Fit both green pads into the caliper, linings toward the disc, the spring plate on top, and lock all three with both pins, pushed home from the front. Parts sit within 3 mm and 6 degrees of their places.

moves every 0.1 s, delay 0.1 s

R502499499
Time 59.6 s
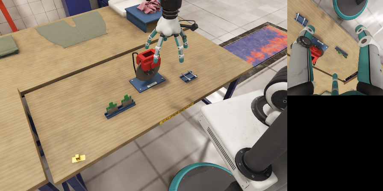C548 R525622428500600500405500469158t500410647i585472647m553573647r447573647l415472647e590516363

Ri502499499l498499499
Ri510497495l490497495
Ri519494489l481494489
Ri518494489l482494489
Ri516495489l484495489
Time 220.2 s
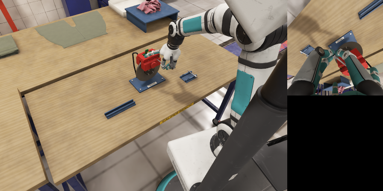C548 R527667455485597521446475580151t500484646i512497649m569594630r431595630l487496650e572561358

R478503500
R487502504
R495501504
hold
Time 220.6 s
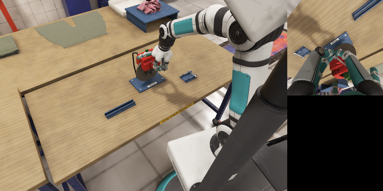C548 R518669456485597521446475580151t500484646i512497649m569594630r431595630l487496650e569562361

hold
hold
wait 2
R503499499
hold
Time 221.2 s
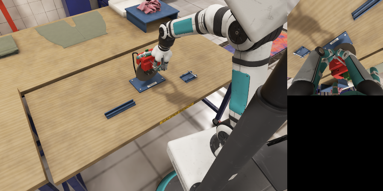C548 R518669456485597521446475580151t500484646i512497649m569594630r431595630l487496650e568562362

hold
R501499500
hold
hold
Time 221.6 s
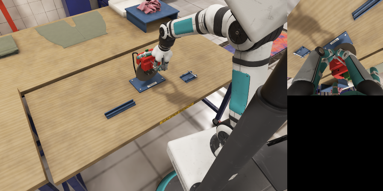C548 R518669456485597521446475580151t500484646i512497649m569594630r431595630l487496650e568562362

R500499501
R499499502
R499499503
R499499503
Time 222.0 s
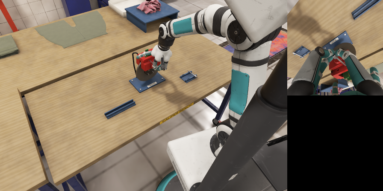C548 R518669457485597521446475580151t500484646i512497649m569594630r431595630l487496650e568562362

hold
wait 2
R501499500
hold
R501499501
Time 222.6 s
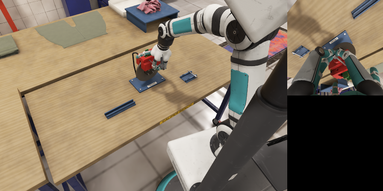C548 R517669458485597521446475580151t500484646i512497649m569594630r431595630l487496650e568563363

R501499501
R500500501
R500500501
R500499501
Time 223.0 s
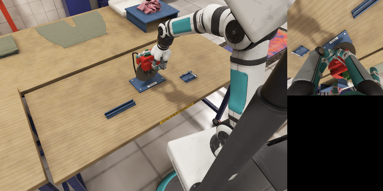C548 R517669458485597521446475580151t500484646i512497649m569594630r431595630l487496650e567563364

R500499501
R500499501
R500499501
hold
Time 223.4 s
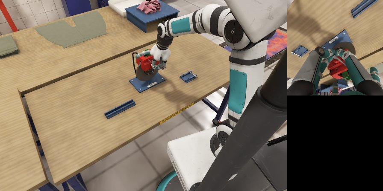C548 R516669459485597521446475580151t500484646i512497650m569594630r431595630l487496650e567563365

R501499500
R501499500
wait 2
R501499500
R500499500
R500499501
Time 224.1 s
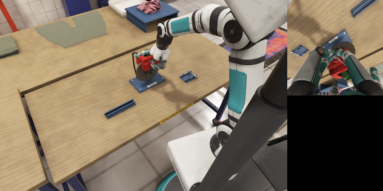C548 R516669460485597521446475580151t500484646i512497649m569594630r431595630l487496650e567563365

R500499502
R500499502
R499499502
R499499502
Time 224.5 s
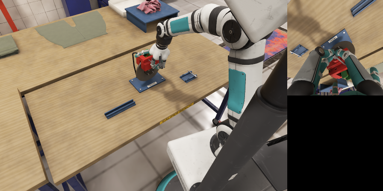C548 R515669461485597521446475580151t500484646i512497649m569594630r431595630l487496650e566564366

R500499502
R500499502
R500499502
R500499502
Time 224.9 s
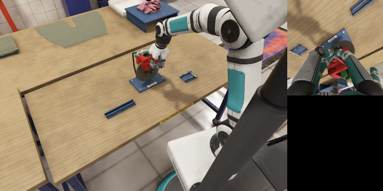C548 R515669462485597521446475580151t500484646i512497649m569594630r431595630l487496650e566564367

R500499502
R499499501
R499499501
R500499501
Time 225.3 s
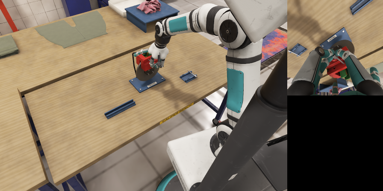C548 R514670463485597521446475580151t500484646i512497649m569594630r431595630l487496650e565565368

R501499501
hold
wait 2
R500498500
R500498501
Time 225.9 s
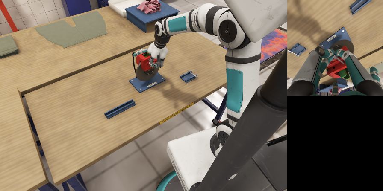C548 R514670463485597521446475580151t500484646i512497649m569594630r431595630l487496650e565565368

R499499502
R499499503
R499499503
R499499503
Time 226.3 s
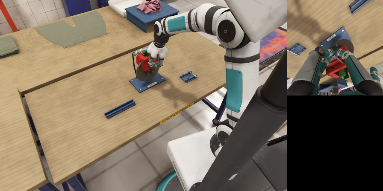C548 R513669464485597521446475580151t500483646i512496650m569594630r431595630l487496650e564565369

R498499504
R498498504t500501500
R499498504t500502500
R499499504t500503500
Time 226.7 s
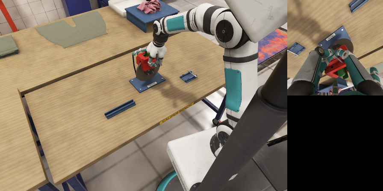C548 R512669466485597520446475580151t500483647i512495650m569594630r431595630l487495650e564566370

R498499504
R498498504t500504499
R498498505t500505497
R497498506t500507496l511504495
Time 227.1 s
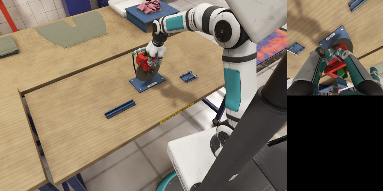C548 R511669466485597520446475580151t500482648i512494650m569594630r431595630l487494650e563567372

R496498507
R496498507
R497499506
R497499506
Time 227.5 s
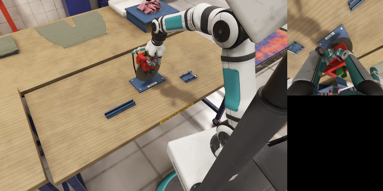C548 R510669468486597520446475580151t500483647i512494650m569594630r431595630l487494651e562567373

R498498505
R498498504
hold
hold
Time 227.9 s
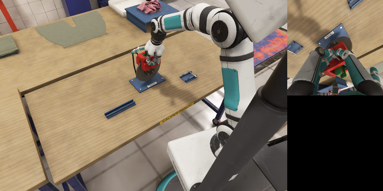C548 R510669469485597520446475580151t500483647i512494650m569594630r431595630l487494651e562568374

hold
R500498502
R501498501
R502498500
R502498498
R502498497
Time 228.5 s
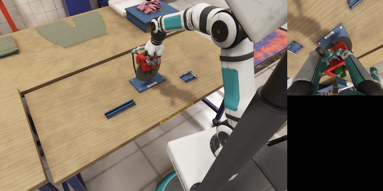C548 R510669469485597520446475580150t500484647i512495650m569594630r431595630l487495650e562568373

R502498497t500498501
R503498497t500496502i490500495l511501495
Rt500494502l511500495
Rt500498501
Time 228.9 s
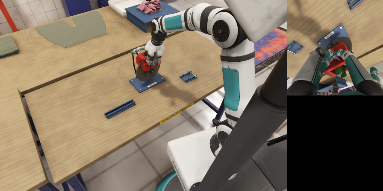C548 R510669468485597521446474580151t500484647i512497649m569594630r431595630l487497650e562567372

Rt500501499
Rt500503499
hold
Ri506498501l494498501
hold
R502498498i506497501l494497501
